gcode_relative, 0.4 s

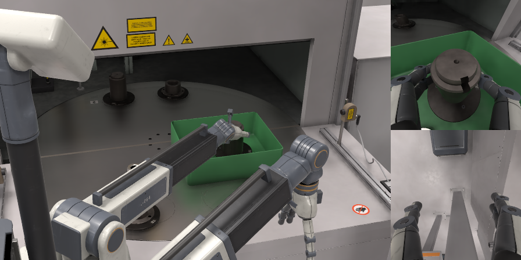R 546 68 254, 0 0 -100, 0 100 0, 126, tips 0 -75 146, 12 74 147, -12 74 147. L 633 818 114, 43 75 -50, 87 -49 0, 71, tips 0 44 145, 12 -44 146, -12 -44 147. Camera 55 -813 1113, 22 84 -50, 97 -25 1

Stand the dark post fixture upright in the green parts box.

T2 G91 G1 X-0.1 Y-0.1 Z-1.9 A0.0 B0.0 C0.0 S55.9
